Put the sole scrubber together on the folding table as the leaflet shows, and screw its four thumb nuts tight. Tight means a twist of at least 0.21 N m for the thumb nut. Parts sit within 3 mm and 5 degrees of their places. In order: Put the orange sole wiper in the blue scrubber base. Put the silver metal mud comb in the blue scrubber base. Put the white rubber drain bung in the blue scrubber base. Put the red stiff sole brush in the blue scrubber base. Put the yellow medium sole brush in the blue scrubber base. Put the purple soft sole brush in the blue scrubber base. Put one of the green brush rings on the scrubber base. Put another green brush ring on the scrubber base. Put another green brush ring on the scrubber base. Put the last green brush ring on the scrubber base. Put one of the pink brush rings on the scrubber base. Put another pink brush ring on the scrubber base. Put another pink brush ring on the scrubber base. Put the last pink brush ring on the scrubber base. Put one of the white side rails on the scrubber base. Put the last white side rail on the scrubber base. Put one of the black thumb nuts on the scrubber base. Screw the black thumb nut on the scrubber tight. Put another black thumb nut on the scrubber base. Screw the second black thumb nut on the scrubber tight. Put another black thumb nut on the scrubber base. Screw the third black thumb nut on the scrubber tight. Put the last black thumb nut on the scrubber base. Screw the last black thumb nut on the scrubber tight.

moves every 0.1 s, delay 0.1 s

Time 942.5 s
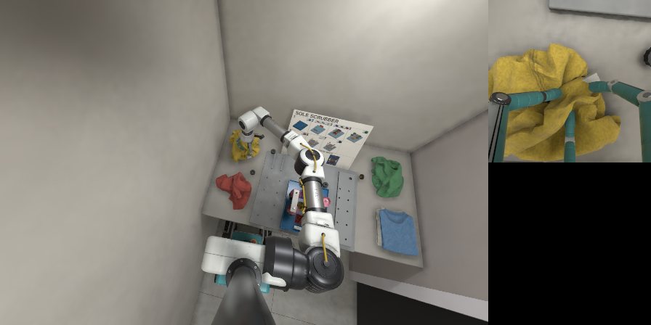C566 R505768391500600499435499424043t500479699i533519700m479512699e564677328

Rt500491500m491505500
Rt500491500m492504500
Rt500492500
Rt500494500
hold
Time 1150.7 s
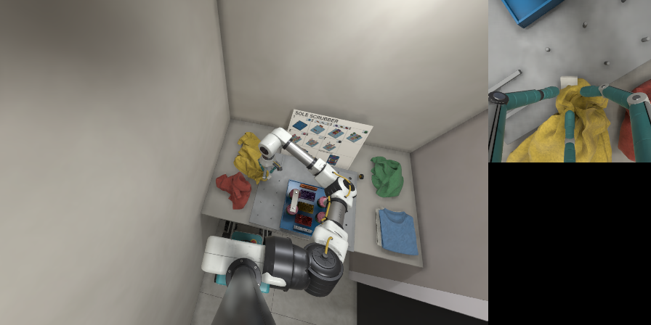C566 R532763349507599491403505477036t500476700i521512700m479512700e599697305

R498509499
R499507500499500499500
R499506499
hold
R499503499m499500500
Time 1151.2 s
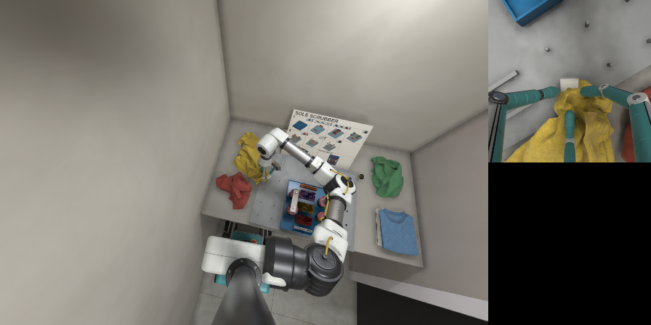C566 R532766348509599489403506477035t500476700i521512700m480512699e598696306

hold
hold
hold
Rm499501501
R499499499
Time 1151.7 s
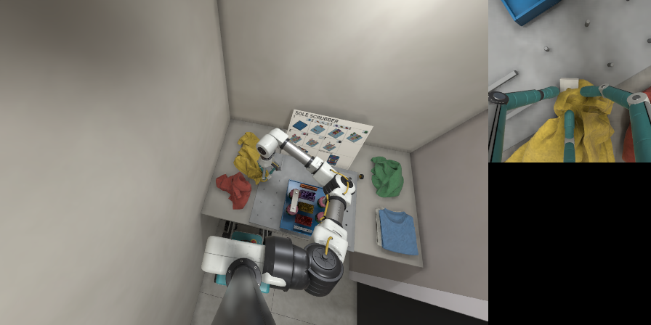C566 R532767349509599489403506477035t500476700i521512700m479511699e598696306

Rt500514500i488493500m511494501
Rt500516498i483490496m517490496
Rt500516498i482489496m518490496
Rt500514497i486492495m516491495
hold
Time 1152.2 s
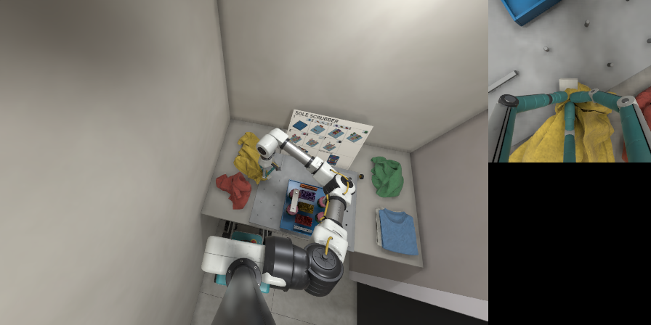C566 R532767348509599489403506477003t500490699i506503697m493504697e598696306

hold
hold
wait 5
R498500500499500499500
R498501500498500498500
R497502501496500496500
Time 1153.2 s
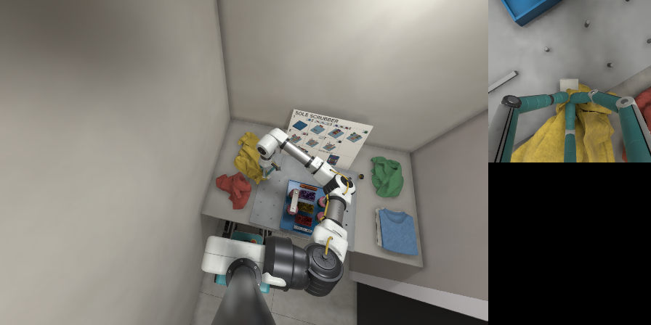C566 R532767349509599489403506477002t500492700i505504697m493505698e597696307

R497502502494500494500e485492514
R495501502492500492500e481486520
R495501502491500491500e478480523
R495501502491500491500e476479523
R496501503491500491500e475479522
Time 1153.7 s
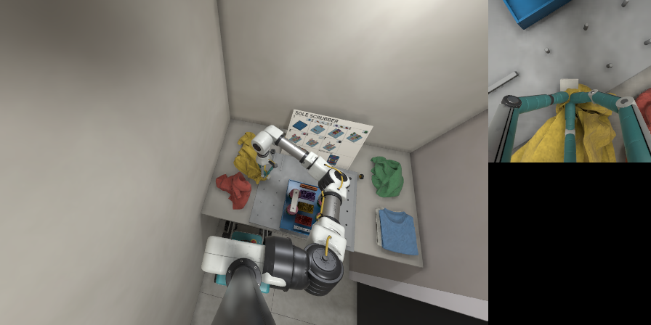C566 R532767349518596479404513476002t500492700i505504697m494505698e589691315

R496501503491500491500e473480521
R496500503491500491500e472481520
R496500502491500492500
R496500502492500493500e473488514
R497500502493500494500
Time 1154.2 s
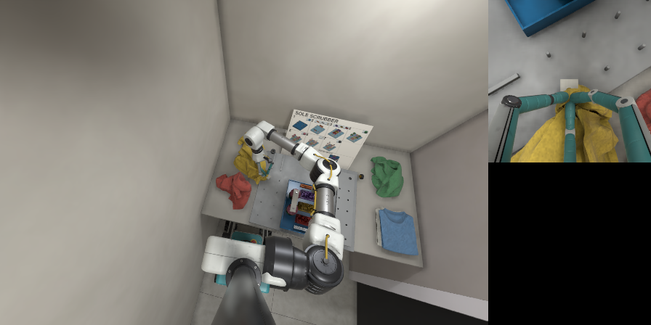C566 R531766349528591468406520474002t500492700i505504697m494504698e580685321

R497500502495500494500e480490510
R497500501496500496500
R498500501497500497500e488491507
R499500500498500498500
R499499500
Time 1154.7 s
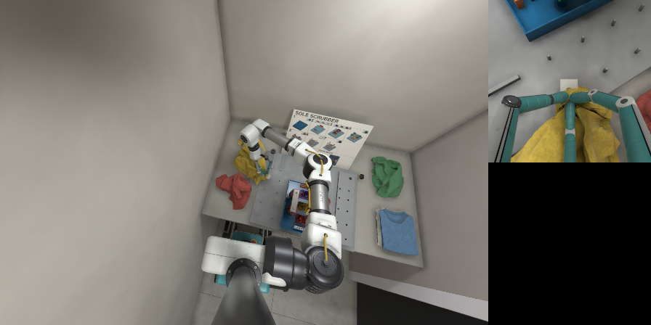C566 R531766349534586461407525472002t500492700i505504697m494504698e573681325

hold
hold
R498500500499500499500
R498500501497500497500e488497503
R497500501495500495500
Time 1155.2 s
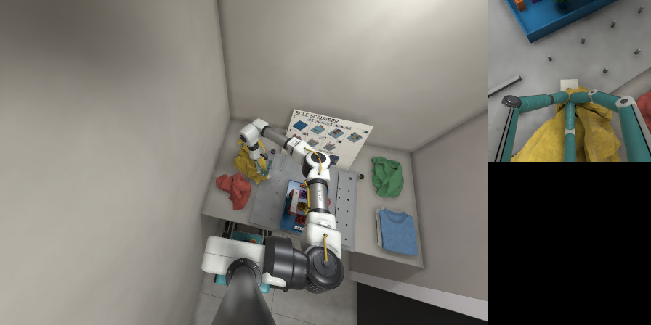C566 R531766350536584460408526472002t500492700i505504697m494504698e570680326

R497500502494500494500e472494506
R496500502493500493500
R496500503492500492500e460494506
R495501503491500491500
R496500503491500491500e451499503
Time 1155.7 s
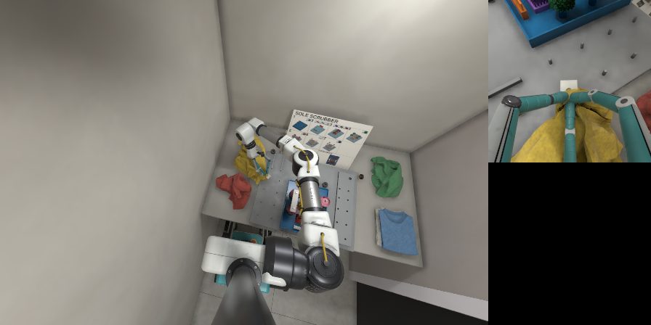C566 R531766350543577452410531469002t500492700i505504697m494504698e561679328

R496501503491500491500
R496500503493499492500
R496501502494499494500
R497500501495499495500
R498500500496500496500
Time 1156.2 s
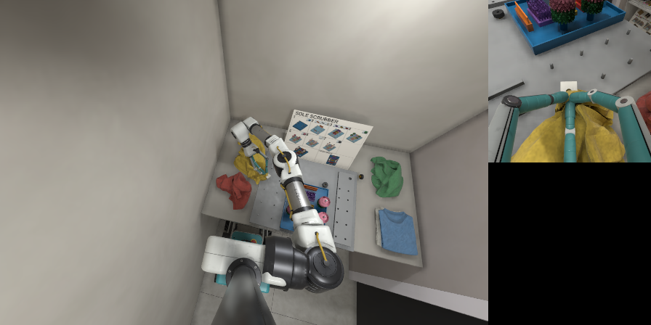C566 R530766351550566444414536465001t500492700i505503697m495504698e542681328

R498500500497500496500e473506495
hold
hold
hold
hold
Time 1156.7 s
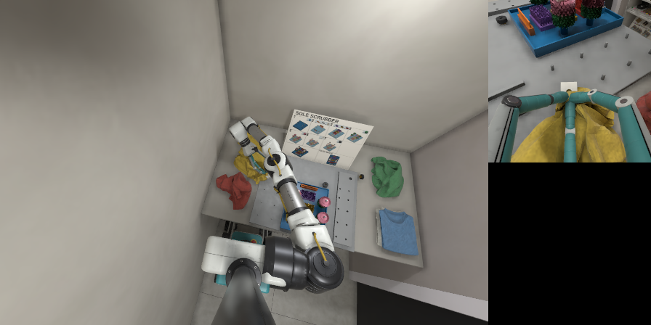C566 R530765352553562442415538464001t500492700i505503697m495504698e534682326

R499499498
hold
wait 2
R500500498
hold
R500501498
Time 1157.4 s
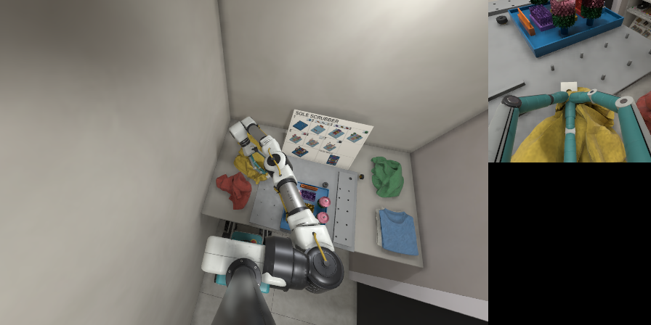C566 R530765351553562442415538464001t500492700i505503697m495504698e534682326

hold
hold
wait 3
R500501498
hold
R500502498
